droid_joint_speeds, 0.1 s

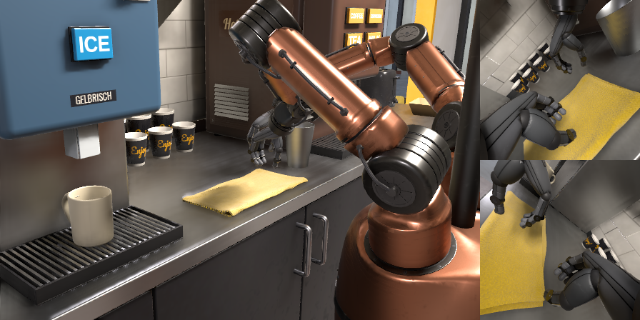R joints 35 44 44 92 -28 33 -42, 558 -154 84, 0 2 -100, 61 79 2, 28, tips 13 19 104, 18 59 105, 3 59 105, -10 60 102. L joints 2 44 41 118 75 -50 -72, 465 -52 85, 1 -12 -99, -100 4 -2, 28, tips 13 -19 104, 18 -60 105, 3 -59 105, -10 -60 102. Torso joints 96. Camera -223 900 446, 61 -74 -29, -77 -64 1

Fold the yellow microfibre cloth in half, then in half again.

[0.04, 0.31, 0.26, -0.41, 0.03, 0.63, -0.66, 0.66, 0.000, 0.000, 0.000, 0.000, 0.000, 0.000, 0.000, 0.000, 0.000, 0.000, 0.000, 0.000, -0.27, 0.14, 0.01, -0.05, -0.03, -0.17, 0.24, 0.65, 0.000, 0.000, 0.000, 0.000, 0.000, 0.000, 0.000, 0.000, 0.000, 0.000, 0.000, 0.000, 0.000]
